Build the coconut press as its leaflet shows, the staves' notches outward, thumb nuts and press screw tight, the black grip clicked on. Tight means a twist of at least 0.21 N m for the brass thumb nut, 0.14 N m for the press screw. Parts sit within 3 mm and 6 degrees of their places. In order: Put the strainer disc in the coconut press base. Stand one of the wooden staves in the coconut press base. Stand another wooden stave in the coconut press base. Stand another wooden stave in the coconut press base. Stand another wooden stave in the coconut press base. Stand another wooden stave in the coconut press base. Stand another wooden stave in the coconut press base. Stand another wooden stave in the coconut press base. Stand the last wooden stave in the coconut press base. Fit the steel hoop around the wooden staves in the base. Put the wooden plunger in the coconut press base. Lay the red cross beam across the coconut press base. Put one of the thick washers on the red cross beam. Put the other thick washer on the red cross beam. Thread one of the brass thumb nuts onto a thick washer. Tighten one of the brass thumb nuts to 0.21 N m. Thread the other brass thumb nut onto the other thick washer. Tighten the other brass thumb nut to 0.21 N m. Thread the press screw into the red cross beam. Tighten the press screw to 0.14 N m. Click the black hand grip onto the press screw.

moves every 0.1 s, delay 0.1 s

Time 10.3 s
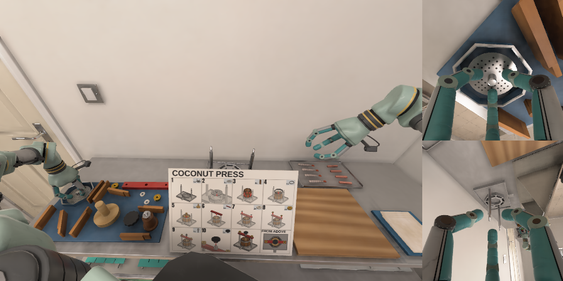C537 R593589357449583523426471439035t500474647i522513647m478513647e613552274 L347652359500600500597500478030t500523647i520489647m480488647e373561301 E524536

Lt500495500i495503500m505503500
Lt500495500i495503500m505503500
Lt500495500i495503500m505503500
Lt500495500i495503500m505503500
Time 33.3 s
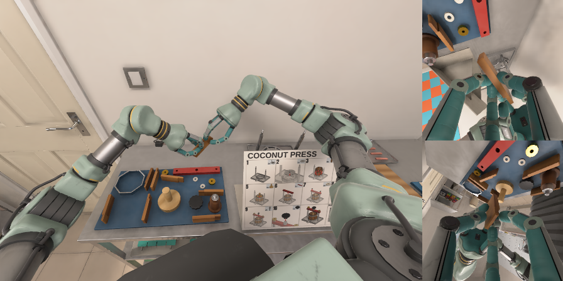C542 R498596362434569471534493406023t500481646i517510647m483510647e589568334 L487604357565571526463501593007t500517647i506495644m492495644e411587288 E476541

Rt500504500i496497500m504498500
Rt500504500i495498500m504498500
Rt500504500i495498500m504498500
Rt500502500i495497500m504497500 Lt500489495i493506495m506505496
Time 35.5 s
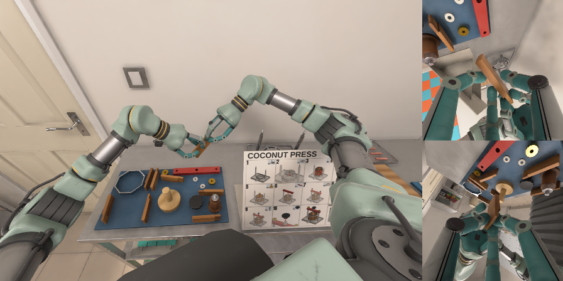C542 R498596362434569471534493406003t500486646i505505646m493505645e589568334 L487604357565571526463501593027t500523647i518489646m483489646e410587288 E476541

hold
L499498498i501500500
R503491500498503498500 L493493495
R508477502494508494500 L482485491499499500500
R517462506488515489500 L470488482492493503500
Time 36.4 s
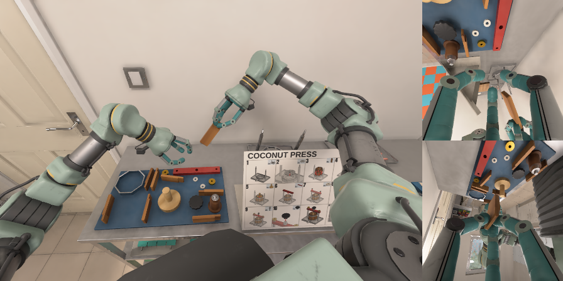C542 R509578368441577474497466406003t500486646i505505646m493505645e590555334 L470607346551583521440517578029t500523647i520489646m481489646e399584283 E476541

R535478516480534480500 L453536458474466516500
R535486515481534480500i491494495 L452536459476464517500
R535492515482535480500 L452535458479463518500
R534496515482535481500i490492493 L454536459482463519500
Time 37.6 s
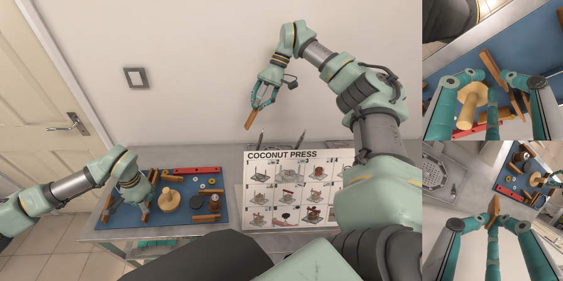C542 R547576386469594483405472516003t500486647i505505646m493505645e591540332 L438639319500600500400500496029t500523647i520489646m481489646e385583272 E476541

R534503515493540484500
R534504515494540484500
R534505515495541485500
R534509515496542486500 L500499499
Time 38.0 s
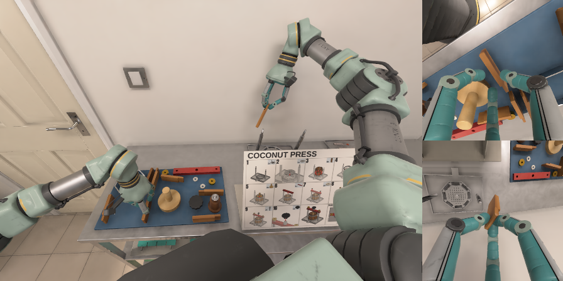C542 R560577392480597487421492561003t500486647i505505646m493505645e589538333 L438639319500600500400500496029t500523647i520489646m481489646e385583272 E476541

R534513514497542486500
R535520514498542487500
R535527513499542487500
R534538513501540488500
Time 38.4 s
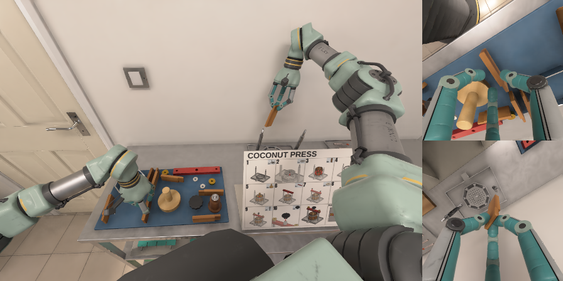C542 R572584398490599491461504592003t500486647i505505646m493505645e588541334 L438639319500600500400500496029t500523647i520489646m481489646e385583272 E476541

R532551512501537489500
R526562509502529491500
R517569506502521494500
R509565502502512497500
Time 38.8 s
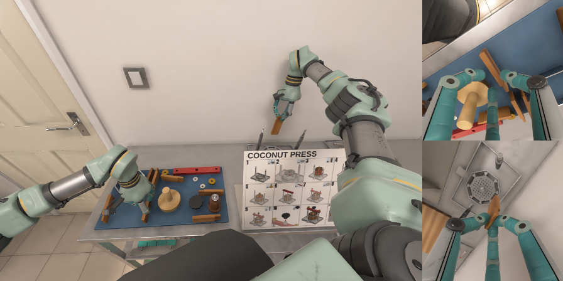C542 R583608402499600495501505600003t500486647i505505646m493505645e589552334 L438639319500600500400500496029t500523647i520489646m481489646e385583272 E476541

R503554499
R500535497
R499517497
hold
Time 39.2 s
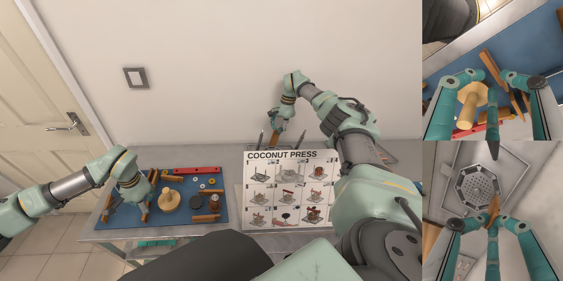C542 R583621402500600495504505600003t500486647i505505646m493505645e590561334 L438639319500600500400500496029t500523647i520489646m481489646e385583272 E476541

R499499497
hold
hold
hold
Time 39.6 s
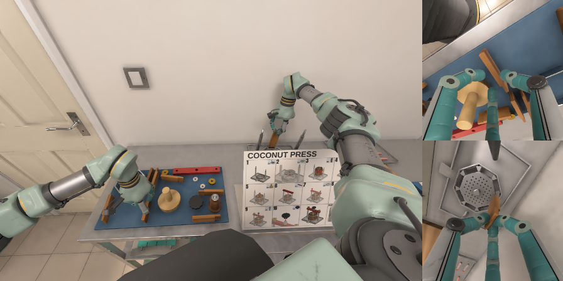C542 R583621402500600496504505600003t500486647i505505646m493505645e590561334 L438639319500600500400500496029t500523647i520489646m481489646e385583272 E476541

hold
hold
R499497497 L499499499
hold
hold
L499499498
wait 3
R500500499500499499500 L500501498
R501501499 L500503498
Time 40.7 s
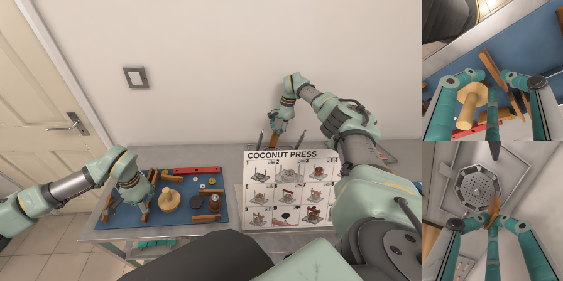C542 R583620402500600496504504600003t500486647i505505646m493505645e591561334 L438639319500600500400500496029t500523647i520489646m481489646e385583272 E476541

R501503500500498499500 L500505498
R500504499 L500505499
R499505499 L501505499
R500505498 L501505498
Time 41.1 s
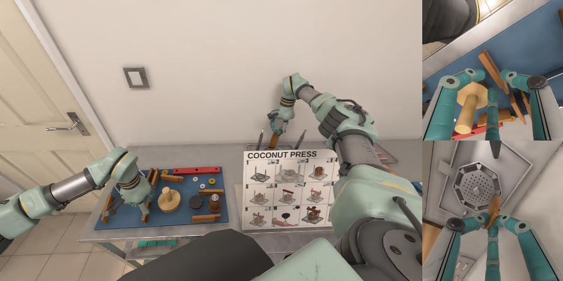C542 R584622403501600495502505600003t500486647i505505646m493505645e589562334 L438641319500600500400500496029t500523647i520489646m481489646e385584272 E476541

R500505498 L501505498
R499504497 L500505498
R498504497 L500505498
R499505497 L500505498
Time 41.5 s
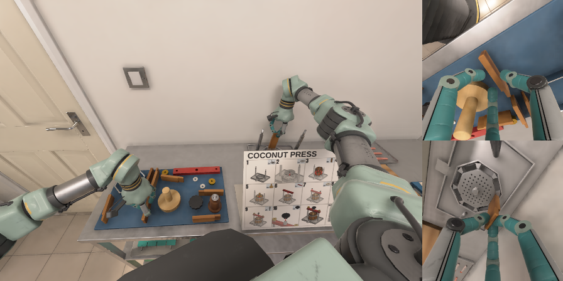C542 R584625402501600495502505600003t500486647i505505646m493505645e589563334 L438644319500600500400500496029t500523647i520489646m481489646e386586272 E476541

R499505498 L500505499
R499506498 L499505499
R499505498 L499505499
R499505498 L499505498
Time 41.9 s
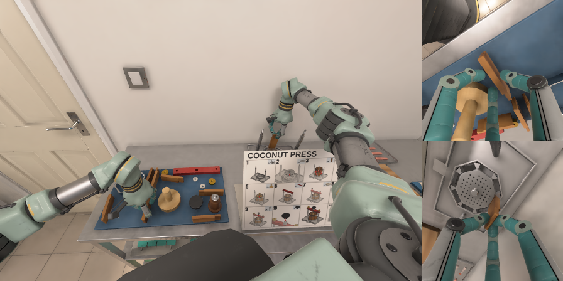C542 R584627403501600495502505600003t500486647i505505646m493505645e589564334 L438646319500600500400500496029t500523647i520489646m481489646e386587271 E476541

R500504498 L499504499
R500504497 L499504499e501499501
R500503497
hold
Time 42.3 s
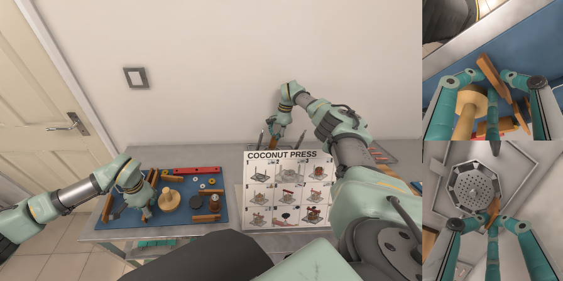C542 R584629403501600495502505600003t500486647i505505646m493505645e588565334 L438648319500600500400500496029t500523647i520489646m481489646e386587271 E476541

hold
hold
R499498498
hold
hold
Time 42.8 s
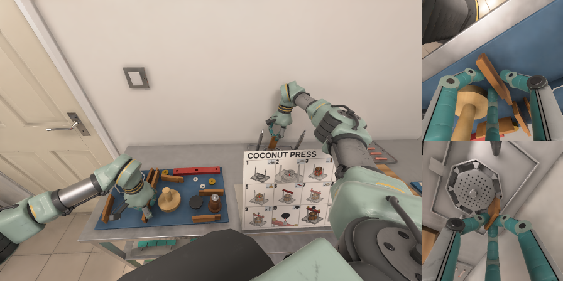C542 R584630403501600495502505600003t500486647i505505646m493505645e588566335 L438648319500600500400500496029t500523647i520489646m481489646e386587271 E476541

hold
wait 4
Rt500510495m510494494 Lt500498500
Rt500505498i495496497m505497498 Lt500494500i493504500m508505500
Rt500499500i501500500m499500500 Li491505500m509505500
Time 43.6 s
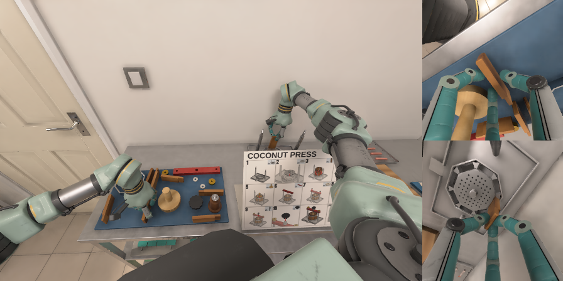C542 R584629403501600495502505600003t500486647i505505646m493505645e588565334 L438648319500600500400500496026t500520647i518489646m482489647e386587271 E476541

Rt500498500i501501500m499501500 Lt500494500i494503500m504503500
Rt500498500i502501500m498501500 Lt500494500i496503500m504502500
Rt500497500i503502500m497502500 Lt500496498i497502498m504503498
Rt500493499i510505500m493504500 Lt500494496i493505495m509506495
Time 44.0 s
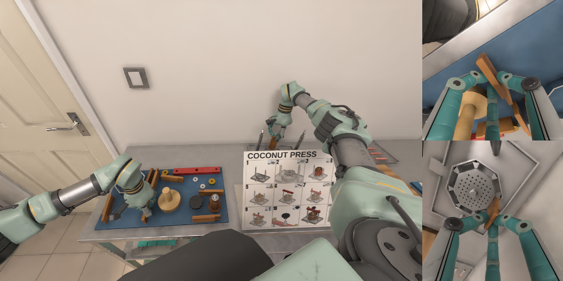C542 R584630403501600495502505600009t500483647i507506646m491506646e588566334 L438648319500600500400500496014t500516648i512492647m488492647e386587271 E476541

Rt500495499i510504500m493504500 Lt500491494i489508492m512508492
Rt500499500m494503501 Lt500490495i492507495m509507494
Ri504501501 Li493506496m507507495
hold
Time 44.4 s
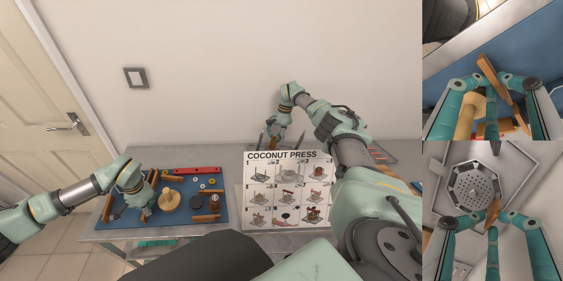C542 R584630403501600495502505600024t500480647i517510646m484510646e588566334 L438648319500600500400500496007t500516646i507494644m494494644e386587271 E476541

R499498498500490500500m499500500 L500490498501501499500m506506496
R499498498500474501500m499500500 L500476498502504498500
R498497498500459502500 L503457501503509495500
R499495497500452502500 L508443505504515492500
